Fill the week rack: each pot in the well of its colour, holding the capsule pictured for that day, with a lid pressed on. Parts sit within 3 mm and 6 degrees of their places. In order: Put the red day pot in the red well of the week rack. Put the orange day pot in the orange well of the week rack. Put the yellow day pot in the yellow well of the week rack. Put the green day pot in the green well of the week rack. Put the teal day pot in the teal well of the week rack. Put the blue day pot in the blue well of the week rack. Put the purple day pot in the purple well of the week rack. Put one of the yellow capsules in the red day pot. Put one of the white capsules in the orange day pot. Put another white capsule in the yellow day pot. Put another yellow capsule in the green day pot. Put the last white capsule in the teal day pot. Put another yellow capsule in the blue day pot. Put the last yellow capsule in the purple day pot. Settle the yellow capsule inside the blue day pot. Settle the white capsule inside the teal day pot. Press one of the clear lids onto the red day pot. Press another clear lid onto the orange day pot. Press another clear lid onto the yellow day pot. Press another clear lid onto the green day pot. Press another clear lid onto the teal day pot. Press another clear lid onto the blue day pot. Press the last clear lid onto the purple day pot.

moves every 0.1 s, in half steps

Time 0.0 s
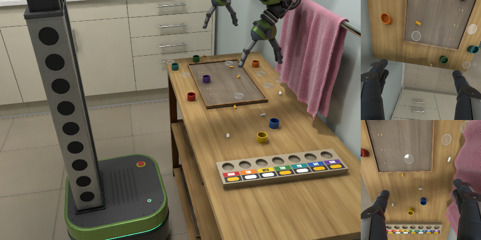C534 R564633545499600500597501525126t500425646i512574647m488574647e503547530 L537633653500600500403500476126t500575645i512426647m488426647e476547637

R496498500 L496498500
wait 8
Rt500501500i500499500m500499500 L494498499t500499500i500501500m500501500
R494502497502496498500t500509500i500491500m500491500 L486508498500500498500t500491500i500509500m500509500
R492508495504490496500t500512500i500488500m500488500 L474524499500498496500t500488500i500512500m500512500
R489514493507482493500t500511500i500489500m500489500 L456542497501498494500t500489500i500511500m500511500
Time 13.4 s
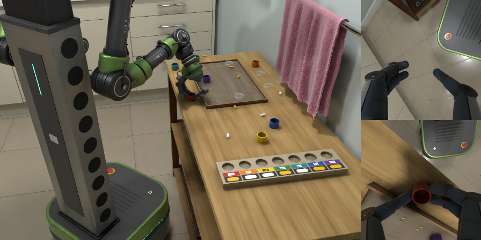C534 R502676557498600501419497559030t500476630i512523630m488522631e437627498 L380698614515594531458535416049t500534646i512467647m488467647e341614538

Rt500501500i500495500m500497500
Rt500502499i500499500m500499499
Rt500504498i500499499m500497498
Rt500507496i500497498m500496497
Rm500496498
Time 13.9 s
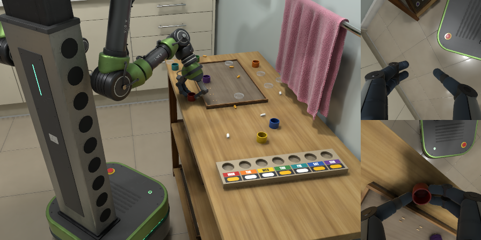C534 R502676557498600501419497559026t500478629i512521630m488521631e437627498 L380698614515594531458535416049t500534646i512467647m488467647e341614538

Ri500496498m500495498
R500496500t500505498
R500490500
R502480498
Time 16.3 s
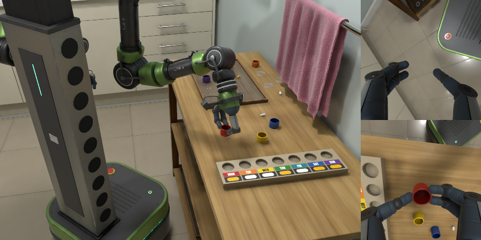C534 R528663479499600503464497593025t500479629i512521630m488521631e449633530 L380698613515594531458535416049t500534646i512467647m488467647e341614538

R499502348
R497504358498504500500
R498504374
R498504402498502500500
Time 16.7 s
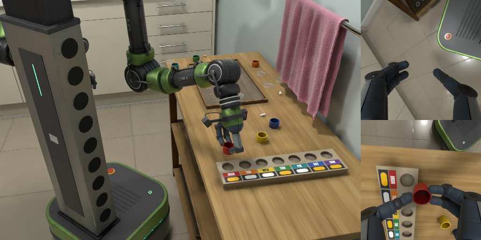C534 R528664457499600503468497595025t500479629i512521630m488521631e460634524 L380698613515594531458535416049t500534646i512467647m488467647e341614538

R499502429
R499502457
hold
hold
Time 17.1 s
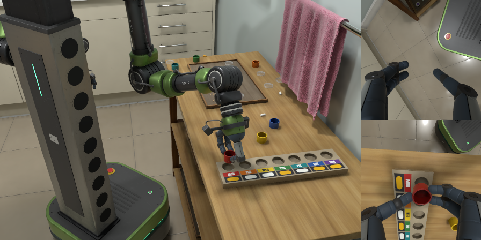C534 R528665447499600503468497595025t500479629i512521630m488521631e463633520 L380698613515594531458535416049t500534646i512467647m488467647e341614538

R498498498
hold
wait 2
Rt500504499i500495498
R499498504
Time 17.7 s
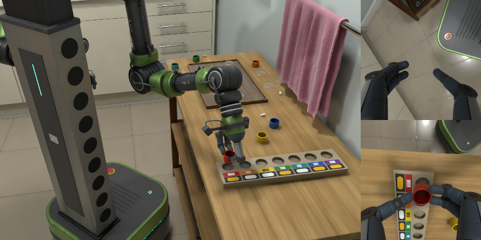C534 R528665447499600502468498595025t500479629i512521630m488521631e464633520 L380698613515594531458535416049t500534646i512467647m488467647e341614538

hold
hold
hold
hold
R495516503502500498500
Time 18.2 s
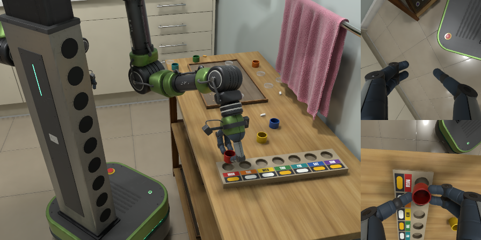C534 R528665448499600502468498595026t500478629i512521630m488521631e463633520 L380698613515594531458535416049t500534646i512467647m488467647e341614538

R495534505504500499500
R495542505
R497538504
R498530502
